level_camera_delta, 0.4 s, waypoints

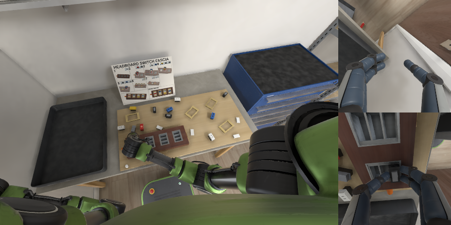R -201 812 236, -11 99 -4, 24 -2 -97, 21, tips 0 -19 146, 12 19 147, -12 19 147. L -582 631 -81, -24 97 -4, -44 -14 -89, 40, tips 0 29 146, 12 -28 147, -12 -28 147. Base. Head -14 59. Camera 879, 0 86 52, 100 0 0

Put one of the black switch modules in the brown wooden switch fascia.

R500500500500500500510t500494500i500506500m500506500 L500500500500500500500t500501500i500500500m500500500 B500500500 E501500
